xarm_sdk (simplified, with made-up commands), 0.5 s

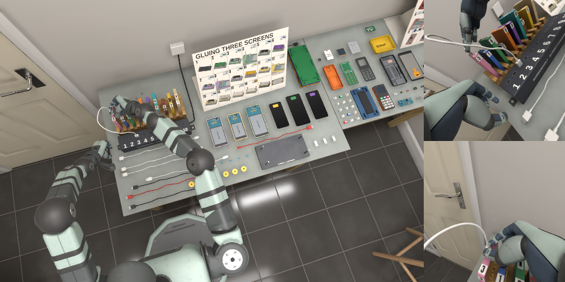R 707 79 185, -2 76 -65, 100 -1 -5, 0, tips 13 31 104, 14 49 105, 6 38 52, -8 36 47. L 570 141 93, -3 -13 -99, -98 21 0, 13, tips 12 -22 104, 13 -57 106, 5 -36 62, -8 -34 56. Base. Camera 200 -170 1253, 25 -9 -96, -28 -96 2
right.set_servo_cartesian([707.3, 79.4, 185.2, -175.3, -49.4, 85.7])
right.set_gripper_position(3)
right.move_thumb(13.3, 30.8, 104.2)
right.move_index(14.2, 49.4, 104.8)
right.move_middle(5.8, 38.1, 52.1)
right.move_ring(-8.4, 36.2, 46.7)
left.set_servo_cartesian([569.9, 141.4, 93.3, 179.9, -7.9, -101.9])
left.set_gripper_position(132)
left.move_thumb(12.0, -21.6, 104.0)
left.move_index(12.6, -57.2, 105.7)
left.move_middle(5.2, -36.2, 62.4)
left.move_ring(-8.1, -33.9, 55.8)
base.move(0.0, 0.0, 0.0)

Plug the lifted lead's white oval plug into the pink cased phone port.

right.set_servo_cartesian([706.9, 76.9, 183.0, -175.4, -49.3, 85.7])
right.set_gripper_position(5)
right.move_thumb(14.7, 52.0, 95.1)
right.move_index(17.1, 29.0, 95.0)
right.move_middle(5.7, 38.2, 52.1)
right.move_ring(-9.1, 36.3, 46.6)
left.set_servo_cartesian([570.3, 141.3, 93.1, 179.9, -7.9, -101.9])
left.move_thumb(12.1, -21.6, 104.0)
left.move_index(12.0, -56.7, 105.6)
left.move_middle(5.1, -36.3, 62.7)
left.move_ring(-8.1, -33.9, 55.0)
